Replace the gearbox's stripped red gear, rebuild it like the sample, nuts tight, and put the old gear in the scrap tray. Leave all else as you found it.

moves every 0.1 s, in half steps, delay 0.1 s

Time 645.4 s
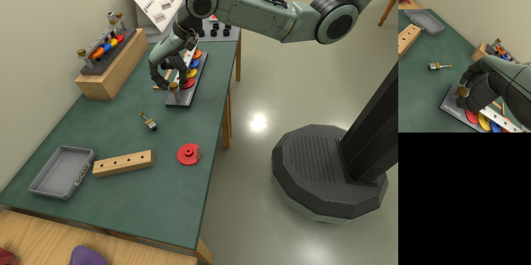C551 R463597381500600500401500514035t519529648i531583650m508583650r487549580e574568389

R499500502498432499500
R499500502498432499500
R500500500498430499500
R499498502498430499500
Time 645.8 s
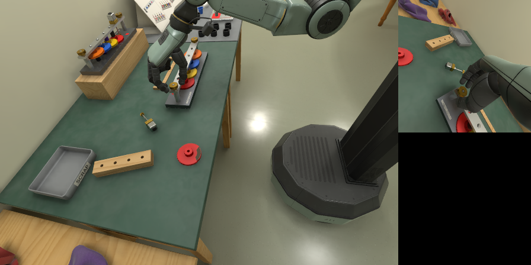C551 R463598381500600501408501462035t519529648i531583650m508583650r487549580e571566395

R499498502497430498500
R500500500497426498500
R501500498498424499500
R499498497498428499500
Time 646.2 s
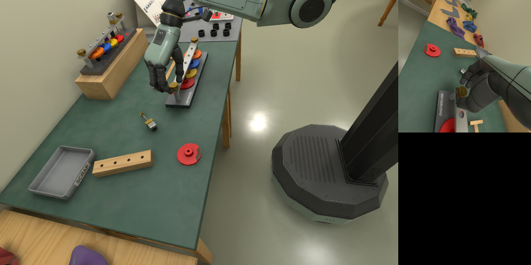C551 R463598381500600501442500419035t519529648i531583650m508583650r487549580e561559400

R500498500499434497500
R500498500499438497500
R500498500498452499500
R499500502500478500500
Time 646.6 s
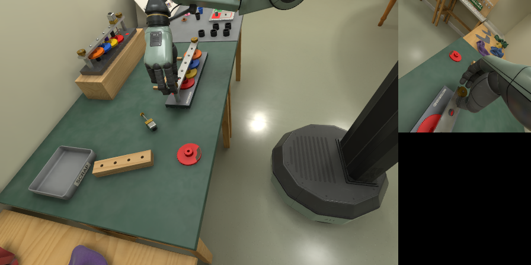C551 R463598380500600501491500400035t519529648i531583650m508583650r487549580e546546402

R499500502501496498500
hold
hold
hold
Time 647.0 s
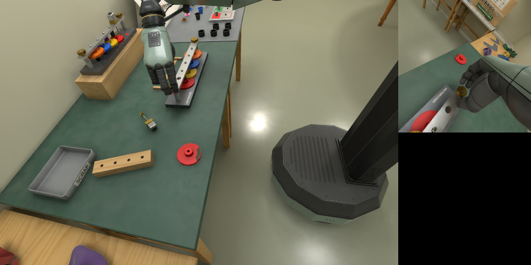C551 R462598381500600500501500400035t519529648i531583650m508583650r487549580e543541403

Rt501503500i500497500m500497500
Rt501504500i500495500m500495500
Ri500495500m500495500
Rt500503500i500495500m500495500
Rt500503500i500495500m500495500
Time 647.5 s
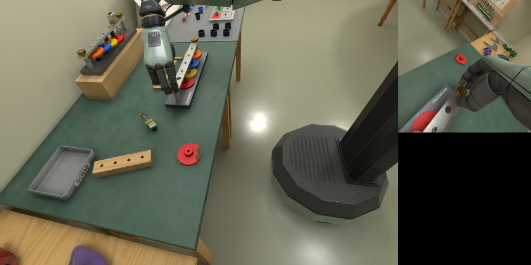C551 R462598381500600501500501400028t520532648i531579650m508579650r487549580e543542403

Rt500499500i500495500m500495500
Rt500498500i500495500m500495500
Rt500501500i500499500m500499500
Rt500507499i499498499m500498499r500500498
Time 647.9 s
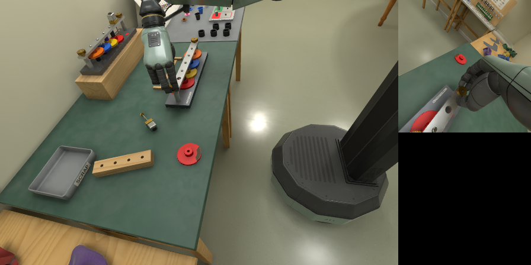C551 R462598381500600500500500400023t520532648i531574650m508574650r487549580e543542403

Rt501512498i499496498m500496498r500500496
Rt501513497i499494498m500495497
Rt501509498r500500496
R501500498500514500500t500508498m499495498r500500497
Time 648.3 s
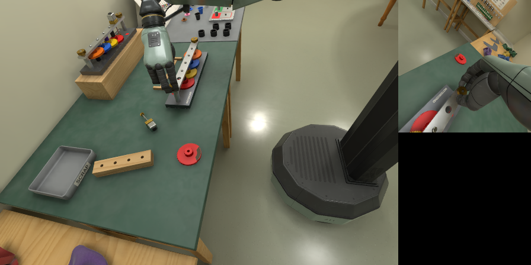C551 R462598381500600501500500400020t520535648i531574650m508574650r487549577e543542403

R501500498500538500500r500500497
R500500500499554502500t500509498r500500497
R500500500499562502500t502511498m500496499r500501497
R500500500500570500500t502513497i499494498m500495498r500501497
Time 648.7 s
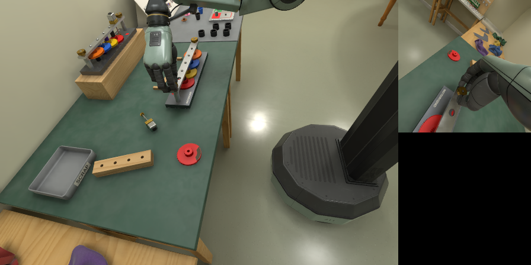C551 R463598381500600500475500403019t518534648i531573650m508573649r487549573e550550402

R500502500500574500500t503512497r500501497
R500502500500574500500r500501497
R502500501500572500500
R503502499500570500500r499502499
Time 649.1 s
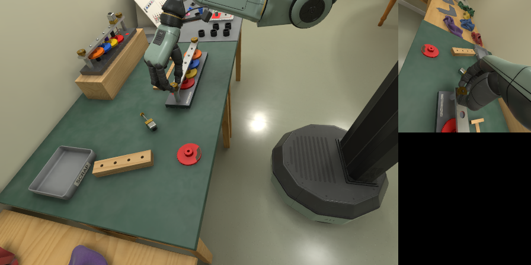C551 R463598381501600500428501431019t518535648i531573650m508573649r487550569e564562399

R500502500502570501500
R501502498502568501500
R501502498502568501500
R501502498501568498500
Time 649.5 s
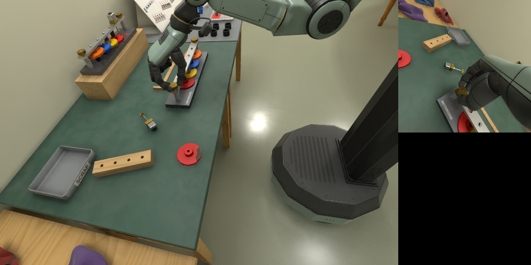C551 R463598381500600499402500478018t519535648i531573650m508573649r486552568e573567394

R501502498501568498500
R501502498503570499500
R501502498503570499500
R501502498501570498500
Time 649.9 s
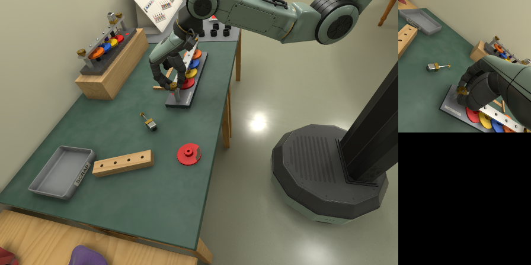C551 R463598381500600498405500531018t519535648i531573650m508573649r486552568e574568388

R500502500501572498500
R500500500501576498500
R498500499502578497500
R498500499502578497500
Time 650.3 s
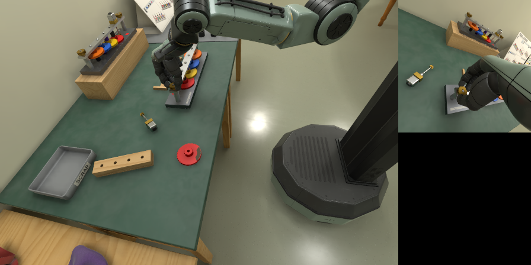C551 R464598381498600498436501577018t519535648i531573650m508573649r486552568e567563381

R500500500501578498500
R500500500501572498500
R498500499499564497500
R498500499499558497500
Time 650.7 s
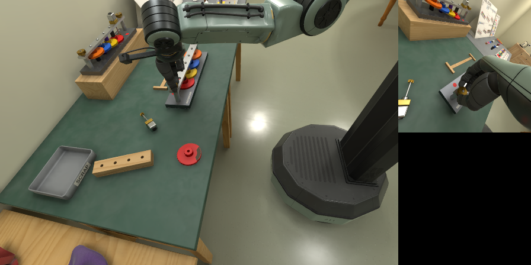C551 R464598381498600499490501599018t518535648i531573650m508573649r486552568e554551375

R500500500499542497500
R500500500499518497500t504512497i499493498m500495499r500500499
hold
R500500500499500497500
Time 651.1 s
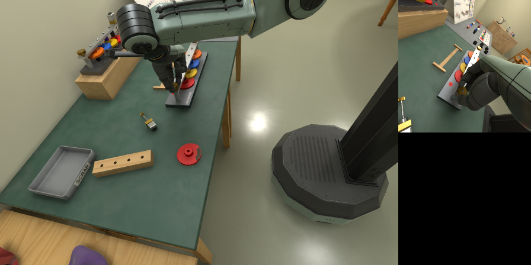C551 R464598381498600500520501598018t518535648i531573649m508573649r486552568e545541373

hold
Rt504510498i498494499m500496499
Rt502505499i499497499m500498499
Rt499500500i500500499m500500499
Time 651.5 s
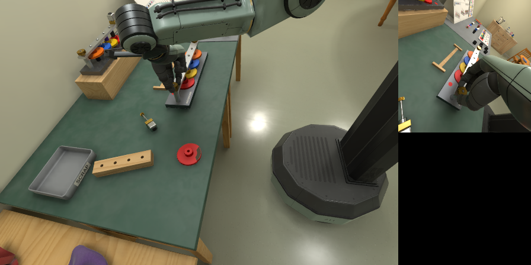C551 R464598381499600499520501598018t519535648i531573650m508573650r486552567e544540373

Rt500499500i500500499m500501500
Ri500501500
Rt500499499i500501500m500501500
Rt500499500i500502500m500502500
Rt500495500i500506500m500507500r500499501
